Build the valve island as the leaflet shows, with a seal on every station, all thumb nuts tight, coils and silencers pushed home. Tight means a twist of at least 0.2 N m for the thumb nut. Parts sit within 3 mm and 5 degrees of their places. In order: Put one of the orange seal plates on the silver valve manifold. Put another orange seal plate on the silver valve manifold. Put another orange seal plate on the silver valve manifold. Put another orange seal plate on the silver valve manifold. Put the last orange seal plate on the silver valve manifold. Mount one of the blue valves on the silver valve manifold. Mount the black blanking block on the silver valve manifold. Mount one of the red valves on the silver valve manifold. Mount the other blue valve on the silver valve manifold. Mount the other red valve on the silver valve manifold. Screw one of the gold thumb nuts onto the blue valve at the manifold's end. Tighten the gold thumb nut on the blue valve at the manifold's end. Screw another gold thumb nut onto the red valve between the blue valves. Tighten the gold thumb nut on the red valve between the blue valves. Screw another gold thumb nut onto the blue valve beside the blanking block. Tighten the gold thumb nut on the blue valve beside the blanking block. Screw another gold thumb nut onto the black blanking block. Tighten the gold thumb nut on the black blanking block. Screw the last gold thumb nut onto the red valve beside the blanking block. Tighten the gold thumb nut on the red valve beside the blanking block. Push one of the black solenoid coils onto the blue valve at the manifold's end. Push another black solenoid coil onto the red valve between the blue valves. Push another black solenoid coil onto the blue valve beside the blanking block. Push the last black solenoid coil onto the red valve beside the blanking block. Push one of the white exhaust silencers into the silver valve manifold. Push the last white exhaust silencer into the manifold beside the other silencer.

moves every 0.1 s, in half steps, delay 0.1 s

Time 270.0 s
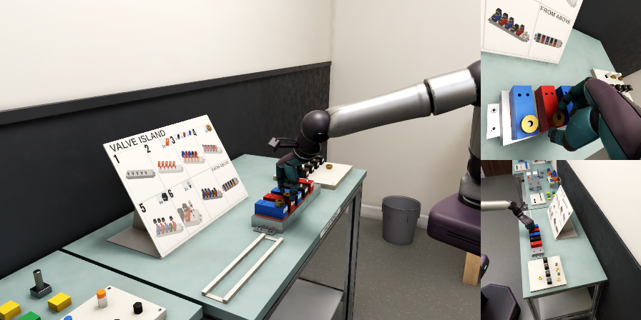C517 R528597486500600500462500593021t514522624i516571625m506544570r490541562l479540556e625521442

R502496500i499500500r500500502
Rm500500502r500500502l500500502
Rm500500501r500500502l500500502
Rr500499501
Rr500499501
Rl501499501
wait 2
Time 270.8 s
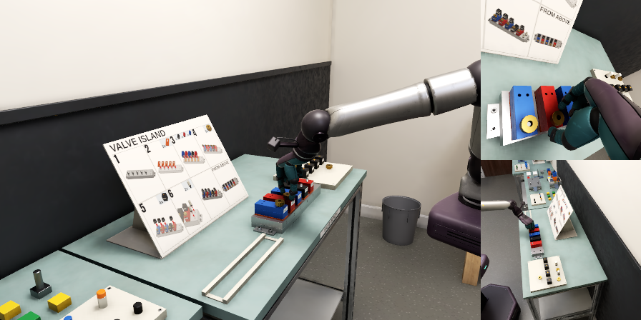C517 R528596486500600500462500593020t515522624i515571625m506543574r490540566l479539560e625520442

R502492500
R504484501
R504470503
R505460507t500499500i500502500
R507462526
R512472551
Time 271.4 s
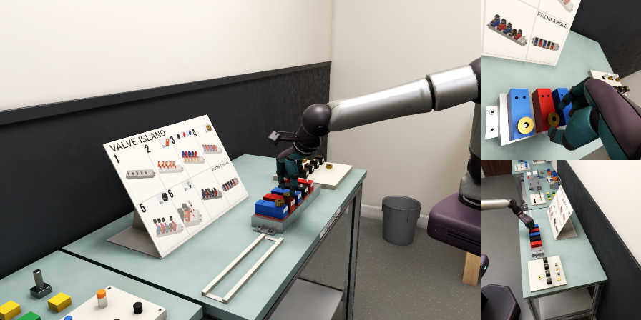C517 R529592487500600500462500593021t515522624i515572625m506543574r490540566l479539560e626519443

R517484585
R522492613500502500500
R529498630
R529498639
R531500641500502500500
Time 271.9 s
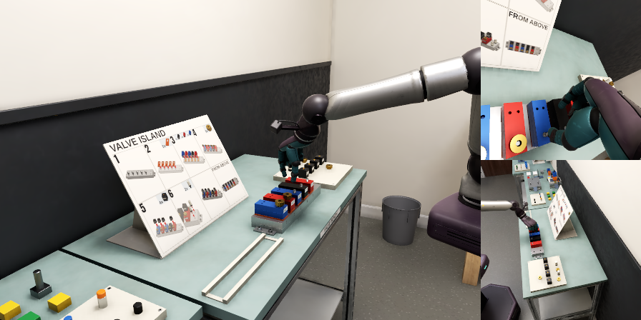C517 R532589505500600500463500593022t515521624i515573625m506543574r490540566l479539560e626515450

R530498643
R530500643
R532498643
R532498643500502502500
R532498643
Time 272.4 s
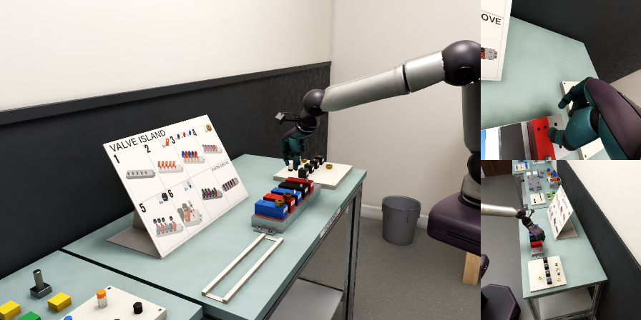C517 R538590533500600500464500593022t515521624i515573625m506543574r490540566l479539560e623511462

R532498643
R530498643502502500500
R530500643
R532504643
R532514643500502500500
